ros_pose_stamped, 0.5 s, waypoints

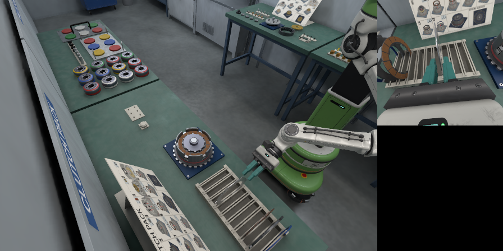R 865 42 993, 87 0 -50, 0 -100 0, 18. Base. Camera 1280 207 1721, -38 -54 -75, -82 58 1
pose: {position: {x: 0.8653, y: 0.0418, z: 0.9926}, orientation: {x: 0.866, y: 0.000, z: 0.501, w: 0.001}}
gripper: {position: 0.0183}
base: {forward: 0.0000, left: 0.0000, turn_left: 0.000}

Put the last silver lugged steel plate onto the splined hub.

pose: {position: {x: 0.8758, y: 0.0419, z: 0.9869}, orientation: {x: 0.866, y: 0.000, z: 0.500, w: 0.001}}
gripper: {position: 0.0003}
